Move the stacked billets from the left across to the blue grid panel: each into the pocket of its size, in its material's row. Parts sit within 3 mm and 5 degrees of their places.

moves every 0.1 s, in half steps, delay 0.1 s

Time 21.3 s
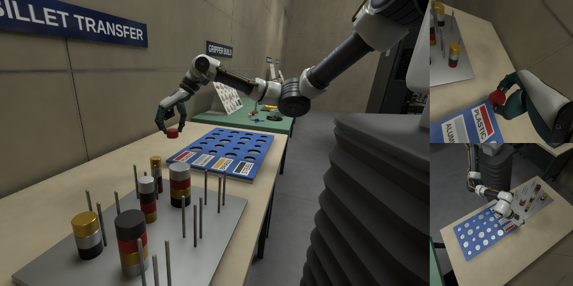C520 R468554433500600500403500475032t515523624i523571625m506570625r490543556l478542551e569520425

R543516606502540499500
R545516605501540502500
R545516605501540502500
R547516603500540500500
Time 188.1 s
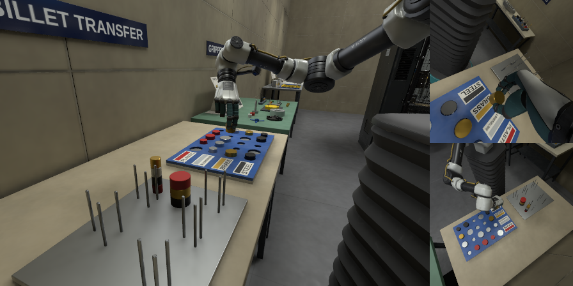C520 R515547425500600500501500400026t515525624i525566626m506566626r490543556l478541551e590505439

B494489504
Rt502523493i497488497 B491484506
B488479508
B486474510
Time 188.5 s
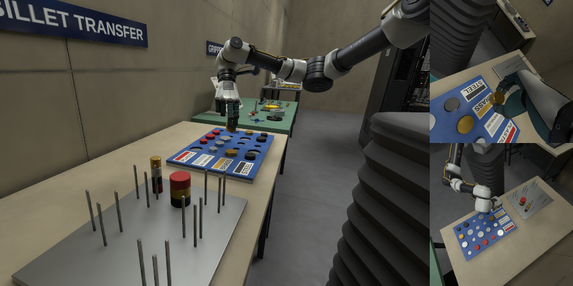C520 R516547429500600500503500400026t515525624i524566626m507566626r490543556l478541551e591506444

Rt502522494m499489496 B484470512
B482467514
B481464514
Rt502520494i499489496m500490496 B480463514
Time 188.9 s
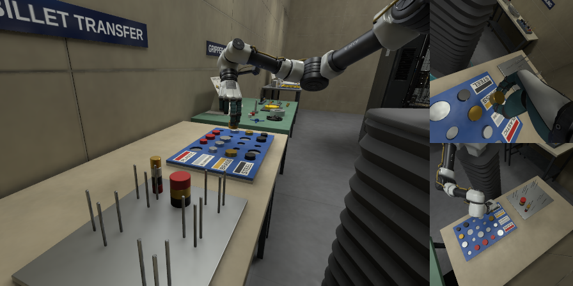C520 R519547439500600500507500400026t515525625i523566626m506565626r490543556l478541551e593506457

B480463514
B480464515
Rt502523493i498489497m499489496 B481465514
Rt502527491i498487496m499488495 B483468513
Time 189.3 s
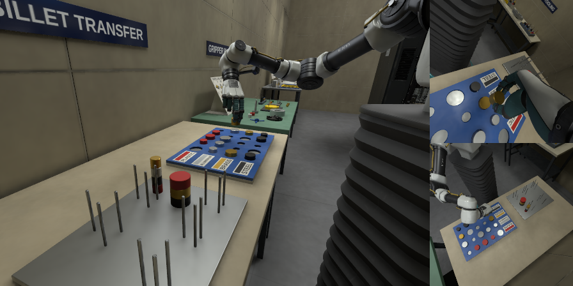C520 R522547451500600500511500401026t516525624i524566625m506565626r490543556l478541551e595506472

Rt502528491m499487495 B485472511
Ri498486496 B487476510
B489480508
B492486506
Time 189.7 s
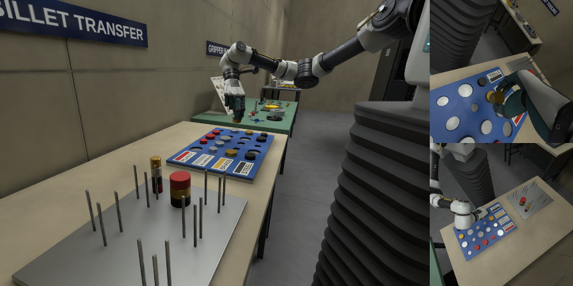C520 R524547459500600500514500401026t516525624i525566626m506565626r490543556l478541551e596506482

Rt502525492i497487496 B495491503
Rt502524493i497488496m500488496
Rt501523493m500489496
hold
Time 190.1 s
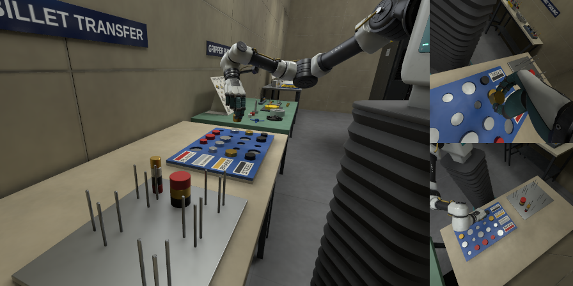C520 R525547460500600500515500401026t516525624i523566626m506565626r490543556l478541551e596506484

hold
Ri499488497
hold
hold
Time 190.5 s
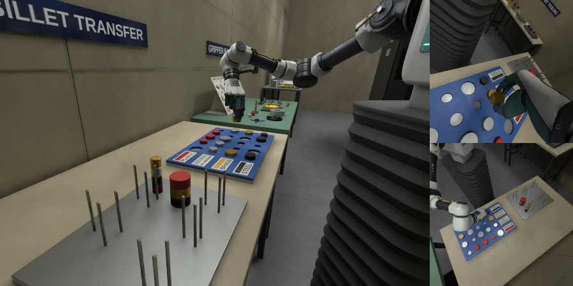C520 R524547460500600500515500401026t515525624i524566626m506565626r490543556l478541551e596506484

Rt501522494
Rt501521494i498489497m500490496
Rt501520495
Ri498490497
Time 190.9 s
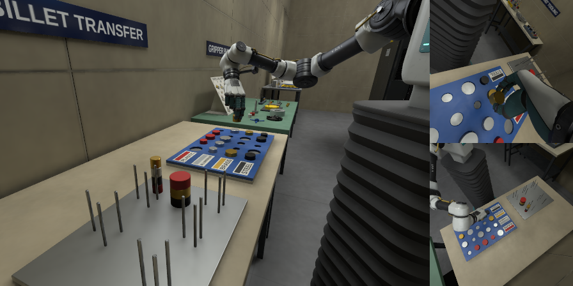C520 R524547460500600500515500401026t515525624i524566626m506565626r490543556l478541551e596506484

Rt501520495m500491497
Rt501519495
hold
Ri499491497
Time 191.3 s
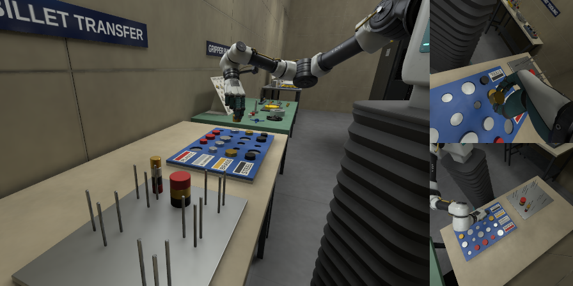C520 R524547460500600500515500401026t515524625i524566626m506565626r490543556l478541551e596506484

hold
R504498502
R510508515500498500500t501520494i498490497
R519526533500496500500t501521494m500490496
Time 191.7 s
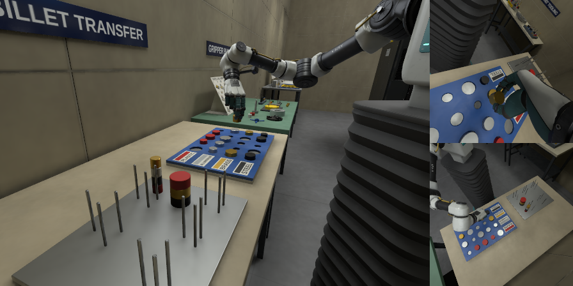C520 R525548462500600500515500401026t515524625i524566626m506565626r490543556l478541551e596505484

R524550550500496500500
R529570559500496500500t502523493i498488497m500489496
R529580559501494502500t502524493
R527582553501494502500
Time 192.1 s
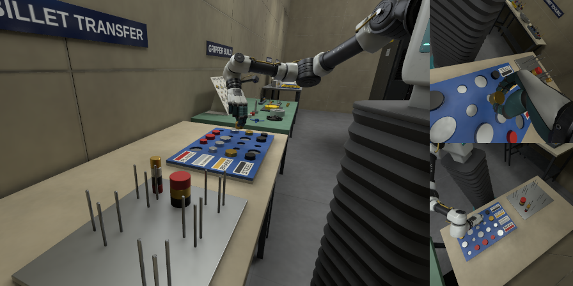C520 R530561473500600499518499402026t515525625i524566626m506565626r490543556l478541551e600506485

R522572541t502523493
R517556528502496499500t501522494
R510536513
R504520502t501520494i498490497m500490496
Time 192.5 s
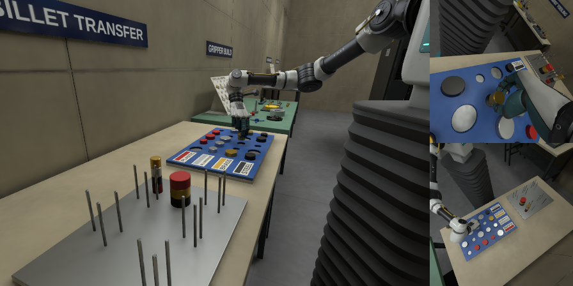C520 R533573479500600500521500402026t515525625i524566626m506565626r490543556l478541551e600511482

R500508497
R500502497t502519495m500491496
hold
Rt502520495
